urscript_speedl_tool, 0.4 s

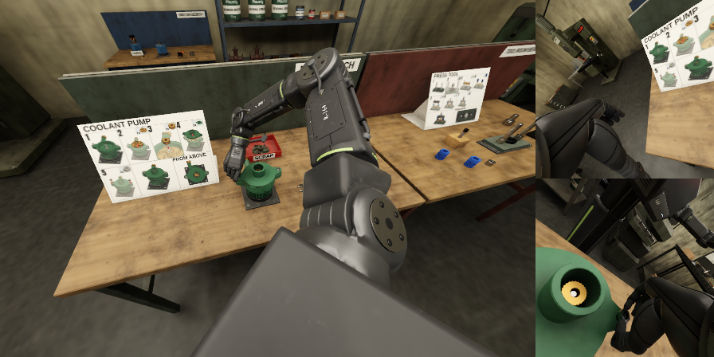R -110 477 438, -19 98 -4, -13 -7 -99, 9, tips 14 23 91, 15 54 92, 6 36 62, -8 34 56, -18 33 50. L -475 293 120, 0 100 0, 83 0 -56, 81, tips 13 10 103, 18 -89 104, 3 -90 105, -11 -90 102, -24 -88 86. Base. Head -56 48. Camera 598, 0 74 67, 100 0 0

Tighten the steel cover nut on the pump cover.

speedl(in_tool([-0.001, 0.000, 0.002, 0.00, -0.01, 0.03]), a=5) # right
rq_move(227) # right
set_thumb([0.000, -0.011, 0.001]) # right
set_index([0.004, -0.013, 0.000]) # right
set_middle([0.000, 0.000, 0.000]) # right
set_ring([0.000, 0.000, 0.000]) # right
set_little([0.000, 0.000, 0.000]) # right
speedl(in_tool([0.000, 0.000, 0.000, 0.00, 0.00, 0.00]), a=5) # left
rq_move(0) # left
set_thumb([0.000, 0.000, 0.000]) # left
set_index([0.000, 0.000, 0.000]) # left
set_middle([0.000, 0.000, 0.000]) # left
set_ring([0.000, 0.000, 0.000]) # left
set_little([0.000, 0.000, 0.000]) # left
set_base([0.000, 0.000, 0.000])
set_head([0.00, 0.00])
